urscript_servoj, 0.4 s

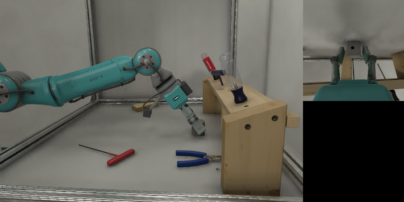R joints -7 37 69 0 -70 -1, 1125 99 28, 59 7 -81, -13 99 0, 52. Camera 1086 -569 243, -13 97 -21, 99 13 -4
servoj([-0.1190, 0.6443, 1.2046, 0.0038, -1.2147, -0.0103])
rq_move(117)

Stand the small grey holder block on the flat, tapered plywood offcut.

servoj([-0.1190, 0.6461, 1.2022, 0.0037, -1.2157, -0.0104])
rq_move(223)
